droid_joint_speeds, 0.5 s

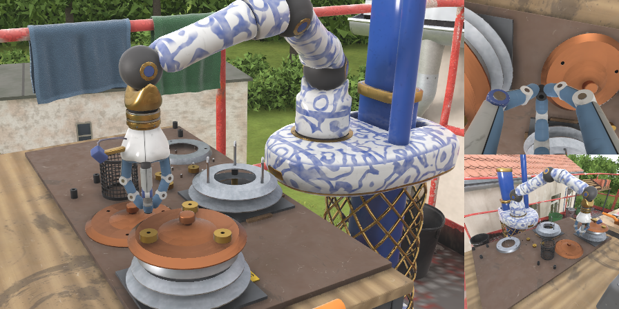R joints -40 55 -42 64 36 72 112, 620 197 901, 1 1 -100, -36 -93 -2, 9, tips 0 -12 146, 11 6 146, -11 6 147. Torso joints 494. Base. Camera 955 1092 1361, -46 -81 -36, -87 50 0

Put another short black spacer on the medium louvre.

[-0.28, -0.72, -0.04, 1.03, -0.32, -0.35, -0.75, 1.00, 0.000, 0.000, 0.000, 0.000, 0.000, 0.000, 0.000, 0.000, 0.000, 0.000, 0.000, 0.000, 0.000]
